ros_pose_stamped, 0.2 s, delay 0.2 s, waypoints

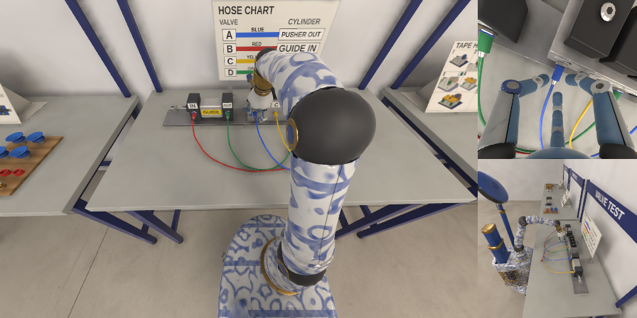R 580 74 84, 36 1 -93, -6 -100 -3, 30, tips 0 -23 147, 20 12 147, -20 12 147. Base. Head 0 53. Camera 15 151 505, 61 0 -79, 0 -100 0
pose: {position: {x: 0.5798, y: 0.0744, z: 0.0836}, orientation: {x: -0.982, y: 0.031, z: -0.185, w: 0.011}}
gripper: {position: 0.0303}
thumb: {thumb_x: 0.0000, thumb_y: -0.0235, thumb_z: 0.1468}
index: {index_x: 0.0200, index_y: 0.0119, index_z: 0.1467}
middle: {middle_x: -0.0196, middle_y: 0.0117, middle_z: 0.1470}
base: {forward: 0.0000, left: 0.0000, turn_left: 0.000}
head: {pan: 0.001, tilt: 0.918}

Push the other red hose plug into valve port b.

pose: {position: {x: 0.5398, y: 0.0444, z: 0.1136}, orientation: {x: -0.976, y: 0.116, z: -0.182, w: -0.004}}
gripper: {position: 0.0430}
thumb: {thumb_x: 0.0000, thumb_y: -0.0300, thumb_z: 0.1468}
index: {index_x: 0.0255, index_y: 0.0146, index_z: 0.1468}
middle: {middle_x: -0.0262, middle_y: 0.0155, middle_z: 0.1469}
base: {forward: 0.0001, left: 0.0000, turn_left: -0.001}
head: {pan: -0.001, tilt: 0.912}
